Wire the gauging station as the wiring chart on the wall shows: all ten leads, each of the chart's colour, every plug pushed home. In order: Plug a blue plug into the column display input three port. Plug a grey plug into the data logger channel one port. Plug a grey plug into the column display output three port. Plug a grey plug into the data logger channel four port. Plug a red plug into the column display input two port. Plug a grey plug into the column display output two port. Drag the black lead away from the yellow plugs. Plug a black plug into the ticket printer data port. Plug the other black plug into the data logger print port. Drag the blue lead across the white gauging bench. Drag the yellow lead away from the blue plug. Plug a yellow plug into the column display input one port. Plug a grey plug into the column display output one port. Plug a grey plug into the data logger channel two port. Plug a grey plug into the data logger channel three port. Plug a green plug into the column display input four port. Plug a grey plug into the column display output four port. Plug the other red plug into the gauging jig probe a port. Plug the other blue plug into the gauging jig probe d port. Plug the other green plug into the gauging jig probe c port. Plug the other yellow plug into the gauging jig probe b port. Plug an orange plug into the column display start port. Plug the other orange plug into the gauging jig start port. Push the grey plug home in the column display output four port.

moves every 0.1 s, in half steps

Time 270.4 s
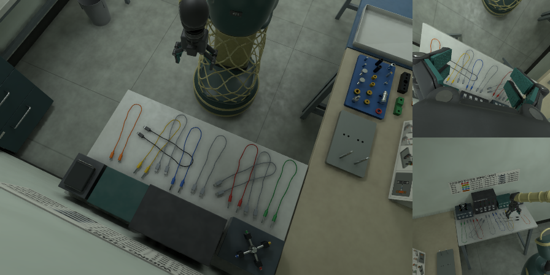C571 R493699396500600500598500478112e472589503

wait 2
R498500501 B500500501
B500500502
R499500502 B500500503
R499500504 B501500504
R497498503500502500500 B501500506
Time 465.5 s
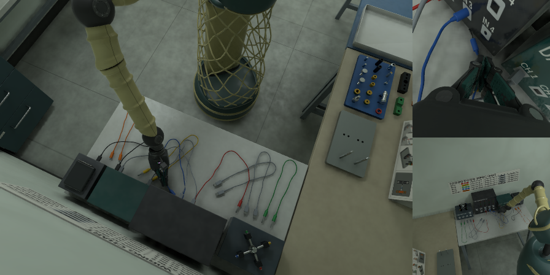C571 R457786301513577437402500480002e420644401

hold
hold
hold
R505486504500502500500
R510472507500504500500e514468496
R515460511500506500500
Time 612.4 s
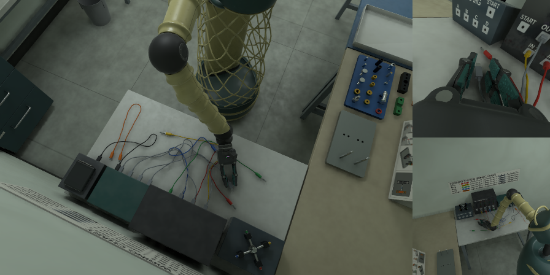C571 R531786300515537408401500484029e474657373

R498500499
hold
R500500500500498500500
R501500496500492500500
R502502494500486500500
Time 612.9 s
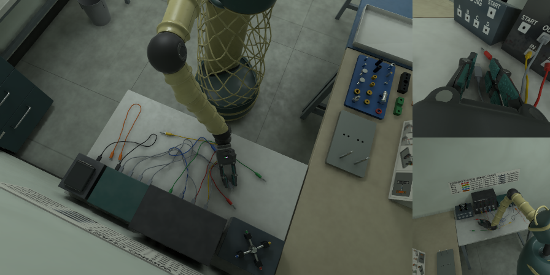C571 R531786299518537409402500480029e473657373

hold
hold
hold
R502502501500500500490
R502502501500500500490
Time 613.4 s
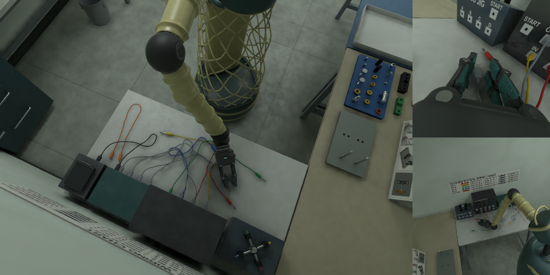C571 R531786299521536409403500478025e472657373

R502502501500500500490
R502502501500500500488
hold
hold
hold
hold
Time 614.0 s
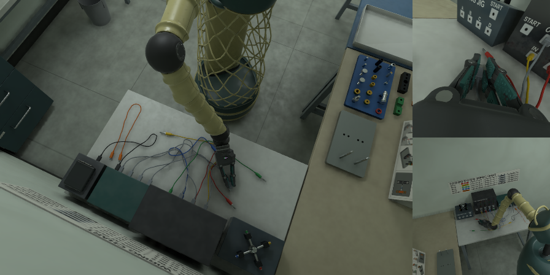C571 R531786299521536409403500478015e472657373

R502486501
R502470501
R498454501
R489446503500504500500
R479440506500510500500e478450512
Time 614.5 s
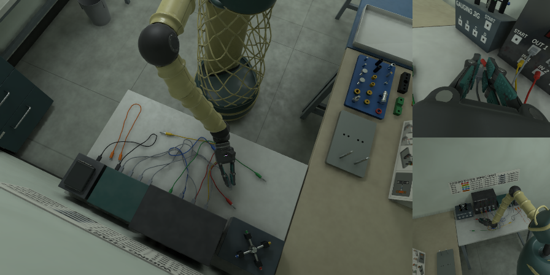C571 R529777299519537409402500480015e468650375

R472434508500514500500
R465430510498518499500
R459430511498518499500e473446519
R452440513499522502500
R446452513499526502500
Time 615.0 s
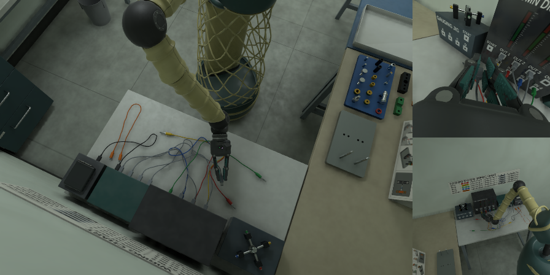C571 R518760302504536407400500496015e461636379

R439462515500528500500
R435466516498530499500
R433470515499530502500
R433474515499530502500e481482513
R431488512500526500500
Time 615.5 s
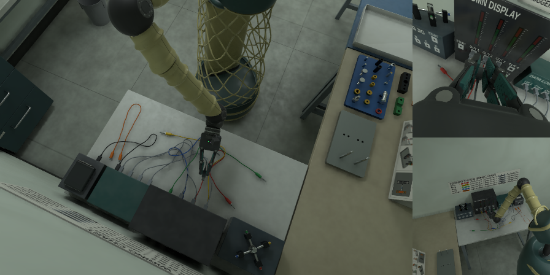C571 R501752306480536409402500522015e453630384

R429504507500522500500
R427518507500520500500
R429524506499518502500
R436524503499516502500e487518502
R446522500500514500500
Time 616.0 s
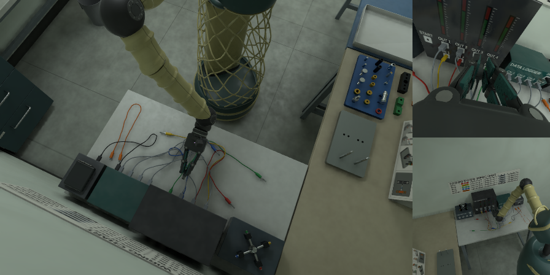C571 R482757307465536414407500538015e446634386

R454522494500510500500
R460524486
R467524479
R474524475
R480518477
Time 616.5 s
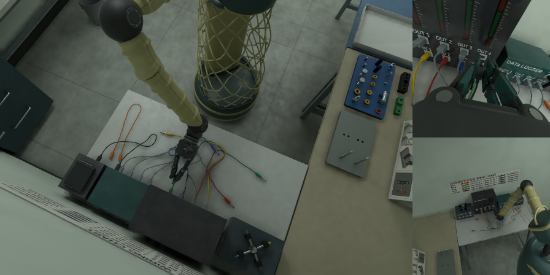C571 R472764302462536415409500541015e444639387

R484510476e506508495
R486504477
R487504479
R491502483
R494500486
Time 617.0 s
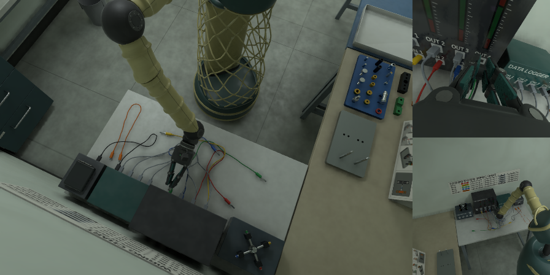C571 R469765296462536415409500541015e444641386

R495498488
R497498491
R499498496
hold
hold
hold
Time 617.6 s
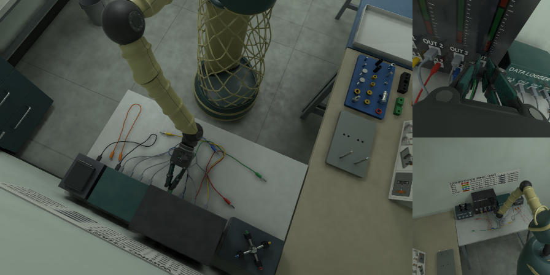C571 R468765294462536415409500540015e444641386

hold
R501496502
hold
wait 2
R501500498
R499500496
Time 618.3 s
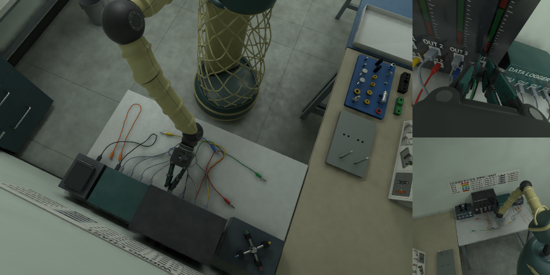C571 R468765294462536415409500540015e444641386

R498500493
R497500495
R499498498
hold
hold
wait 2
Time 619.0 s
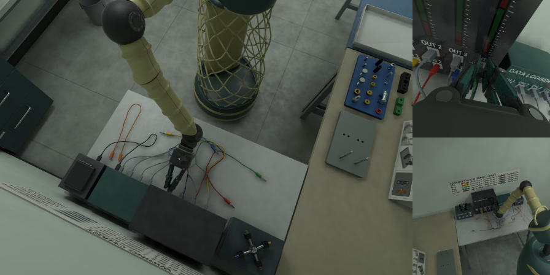C571 R467765293462536415409500540015e444641386

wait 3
R501498498
R499498496
R497498495
R497498495
hold
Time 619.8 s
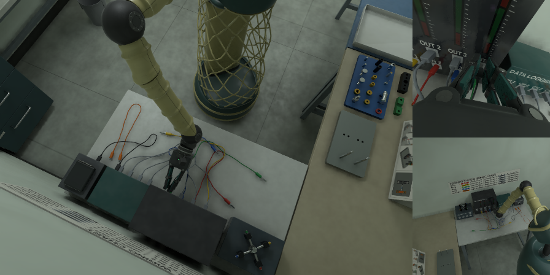C571 R467766292462537415409500540015e444641386

hold
hold
R499496496
R497496491
R495496488
R496496486
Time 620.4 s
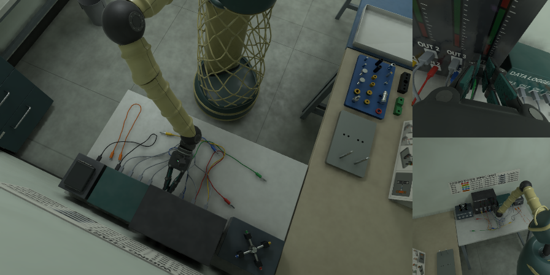C571 R466766291462537415409500540015e444641386

R495496484
R495496484
hold
R497496489
hold
hold
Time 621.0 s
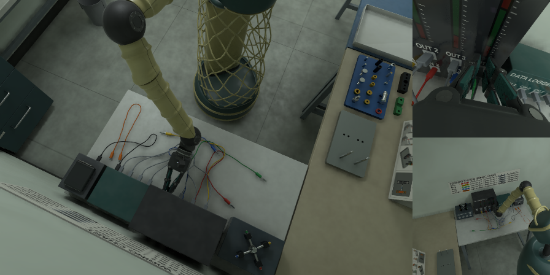C571 R466766290462537415409500541015e445642385

R498496493
R499496496
R500496500
R501496502
R503496503
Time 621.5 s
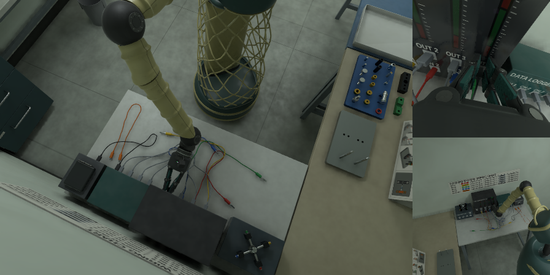C571 R466766290462537415409500540015e444642386

hold
hold
R503496503498500499514
R501496502498500499512
hold
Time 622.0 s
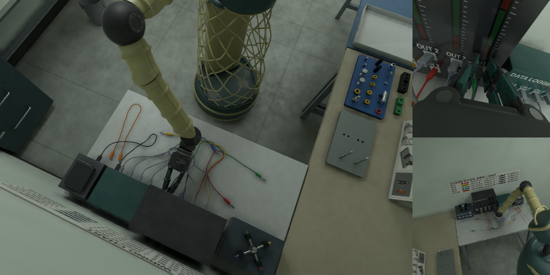C571 R466765290462536415409500541027e444642386

hold
R504496507
R509490519e501486502
R516480530
R523474534
